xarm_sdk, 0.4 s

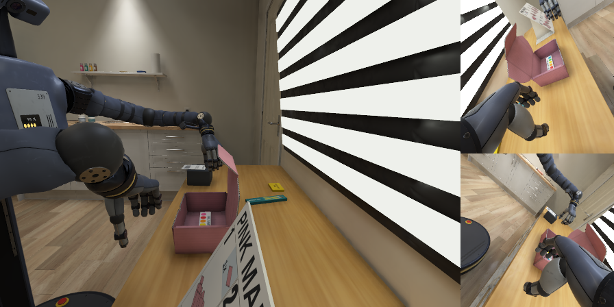R 461 -215 142, -1 16 -99, -6 99 16, 69, tips 15 5 124, 21 88 125, 4 88 125, -12 89 121, -28 91 109. L 571 269 125, 2 -5 -100, -38 92 -6, 50, tips 15 -14 124, 21 -79 126, 4 -80 126, -12 -80 122, -27 -82 109. Base. Camera 651 -605 376, 1 98 -22, 100 -1 2
right.set_servo_cartesian([461.2, -215.4, 141.6, 170.9, 0.1, -176.7])
right.set_gripper_position(608)
right.move_thumb(15.3, 4.7, 124.2)
right.move_index(21.3, 88.4, 124.9)
right.move_middle(4.1, 88.3, 125.4)
right.move_ring(-12.5, 88.7, 121.4)
right.move_little(-28.0, 90.6, 108.8)
left.set_servo_cartesian([570.8, 269.1, 124.8, -176.8, 0.1, -157.4])
left.set_gripper_position(444)
left.move_thumb(15.1, -14.3, 124.4)
left.move_index(20.9, -79.3, 125.7)
left.move_middle(3.8, -79.6, 125.6)
left.move_ring(-12.4, -80.0, 121.9)
left.move_little(-27.2, -81.7, 109.5)
base.move(0.0, 0.0, 0.0)

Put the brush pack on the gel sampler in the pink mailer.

right.set_servo_cartesian([462.6, -215.4, 140.8, 170.9, 0.0, -176.7])
right.set_gripper_position(612)
right.move_thumb(15.2, 5.2, 125.0)
right.move_middle(4.2, 87.9, 125.0)
right.move_little(-28.0, 90.6, 109.0)
left.set_servo_cartesian([572.3, 269.1, 123.8, -176.8, 0.0, -157.3])
left.set_gripper_position(441)
left.move_thumb(15.4, -13.8, 124.5)
left.move_index(20.9, -80.1, 125.7)
left.move_middle(3.8, -79.6, 125.5)
left.move_ring(-12.4, -80.2, 121.9)
base.move(72.7, -0.1, 0.0)
